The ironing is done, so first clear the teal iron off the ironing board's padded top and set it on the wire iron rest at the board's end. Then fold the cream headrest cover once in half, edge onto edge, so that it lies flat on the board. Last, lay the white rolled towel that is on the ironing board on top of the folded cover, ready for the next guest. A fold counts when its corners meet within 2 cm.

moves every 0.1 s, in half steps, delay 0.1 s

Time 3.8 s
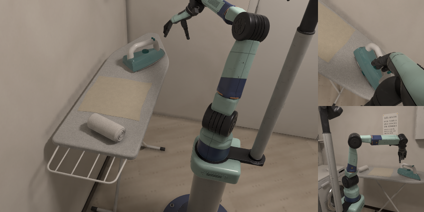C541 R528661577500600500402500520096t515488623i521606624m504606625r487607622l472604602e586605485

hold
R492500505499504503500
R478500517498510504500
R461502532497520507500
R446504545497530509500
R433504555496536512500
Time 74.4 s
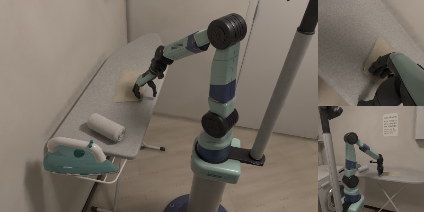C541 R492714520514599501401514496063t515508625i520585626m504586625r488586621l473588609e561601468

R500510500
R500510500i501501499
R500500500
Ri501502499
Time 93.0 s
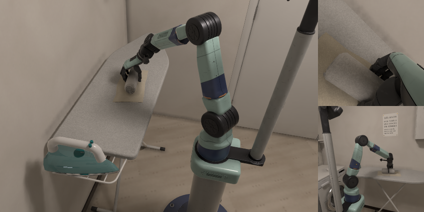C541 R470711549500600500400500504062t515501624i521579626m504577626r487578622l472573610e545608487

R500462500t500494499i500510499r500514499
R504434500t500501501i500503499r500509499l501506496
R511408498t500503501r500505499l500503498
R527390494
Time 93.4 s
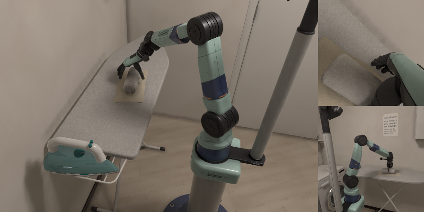C541 R470706549500600500400500504096t515486622i521604625m504606625r487604622l472602604e546607485

R548384490
R576392484
R598406479
R615422476
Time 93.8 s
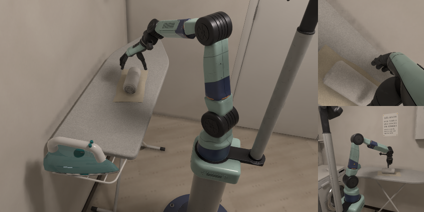C541 R476690548500600500400500504096t515488623i521606624m504606625r487607622l473601604e553604477

R621436474500500500500
R612446475
R600456478
R579466482
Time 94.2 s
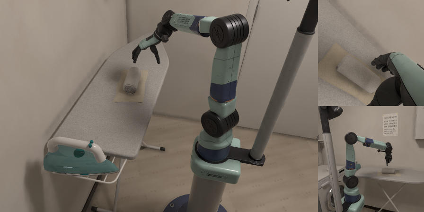C541 R491680545500600500400500504096t515488623i521606624m504606625r487607622l473601604e564601467

R560474485
R537484491
R520490494
hold
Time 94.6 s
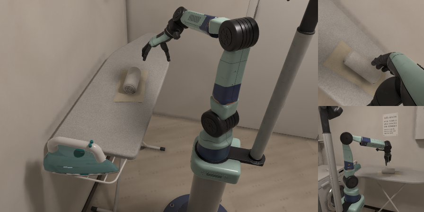C541 R503674543500600500400500504096t515488623i521606624m504606625r487607622l473602604e570601461

hold
hold
hold
hold
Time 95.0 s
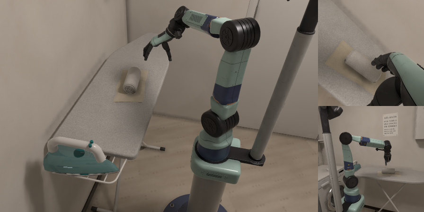C541 R504674542500600500400500504096t515488623i521606624m504606625r487607622l473602604e570601460

hold
hold
hold
hold
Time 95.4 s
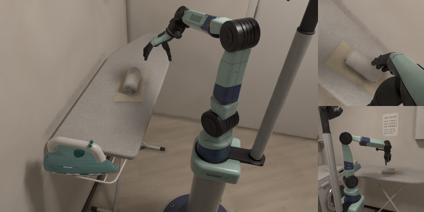C541 R504674542500600500400500504096t515488623i521606624m504606625r487607622l473602604e570601460

hold
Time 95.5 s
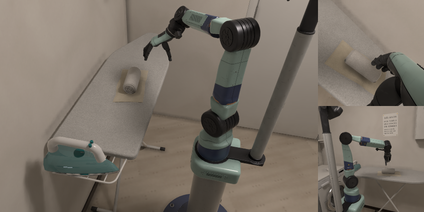C541 R504674542500600500400500504096t515488623i521606624m504606625r487607622l473602604e570601460

hold
hold
hold
hold
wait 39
done
